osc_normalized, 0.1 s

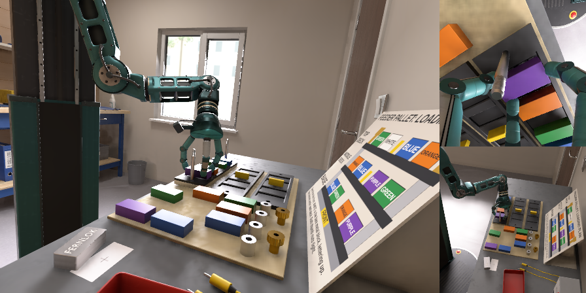R 326 270 52, 0 0 -100, -80 59 0, 54, tips 0 -27 152, 47 27 153, -22 13 152. Base. Camera 799 -158 235, -69 71 -17, 70 71 10

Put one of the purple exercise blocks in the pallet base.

[0.000, 0.000, -0.015, 0.000, 0.000, 0.000, 0.46, 0.000, 0.000, 0.000, 0.000, 0.000, 0.000, 0.000, 0.000, 0.000, 0.000, 0.000, 0.000]
